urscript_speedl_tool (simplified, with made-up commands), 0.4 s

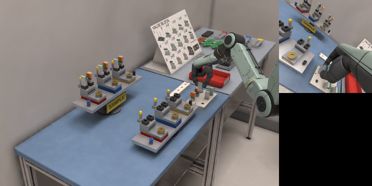R 291 762 1418, 0 100 1, -83 0 55, 6, tips 19 38 148, 21 73 150, 8 52 79, -13 50 71. Base. Camera 1763, 0 50 87, 100 0 0

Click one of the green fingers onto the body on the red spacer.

speedl(in_tool([0.241, 0.044, -0.105, 0.00, 0.00, 0.00]), a=5)
rq_move(255)
set_thumb([0.000, 0.000, 0.000])
set_index([0.000, 0.000, 0.000])
set_middle([0.000, 0.003, -0.002])
set_ring([0.000, 0.002, -0.004])
set_base([0.000, 0.000, 0.000])
